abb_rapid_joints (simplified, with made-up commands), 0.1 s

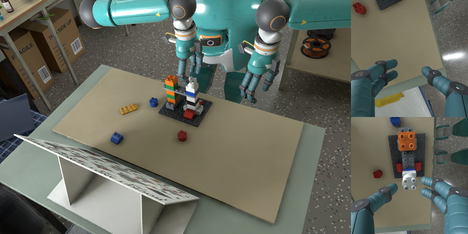R joints 125 40 -64 105 106 -97 -78, 398 29 180, -2 4 -100, -99 12 2, 41, tips 0 -30 145, 12 28 146, -12 28 146. L joints 129 87 -78 116 114 -96 29, 435 248 202, 0 0 -100, -87 50 0, 43, tips 0 31 145, 12 -29 147, -12 -29 147. Torso joints 378. Base. Camera 1056 305 784, -59 -31 -75, -38 92 -8
T_ROB_R: MoveAbsJ [124.5,39.9,-64.3,105.3,105.9,-97.4,-77.8], v10, fine, tool0;
T_ROB_R: g_MoveTo 41.3;
T_ROB_R: Set_thumb [0.0,-30.0,145.2];
T_ROB_R: Set_index [11.5,28.4,146.0];
T_ROB_R: Set_middle [-11.5,28.3,146.1];
T_ROB_L: MoveAbsJ [128.7,87.0,-78.1,115.8,113.6,-96.4,28.8], v10, fine, tool0;
T_ROB_L: g_MoveTo 43.0;
T_ROB_L: Set_thumb [0.0,30.8,145.3];
T_ROB_L: Set_index [11.5,-29.5,146.5];
T_ROB_L: Set_middle [-11.5,-29.2,146.8];
Set_torso [378.1];
Set_base [0.0,0.0,0.0];

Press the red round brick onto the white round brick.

T_ROB_R: MoveAbsJ [124.9,39.8,-64.1,105.0,106.3,-97.8,-77.8], v50, fine, tool0;
T_ROB_R: g_MoveTo 41.7;
T_ROB_R: Set_thumb [0.0,-30.0,145.1];
T_ROB_R: Set_index [11.5,28.7,145.9];
T_ROB_R: Set_middle [-11.5,29.0,146.1];
T_ROB_L: g_MoveTo 43.3;
T_ROB_L: Set_thumb [0.0,31.0,145.3];
T_ROB_L: Set_index [11.5,-29.1,146.4];
T_ROB_L: Set_middle [-11.5,-29.3,146.7];
Set_base [0.2,0.0,0.0];
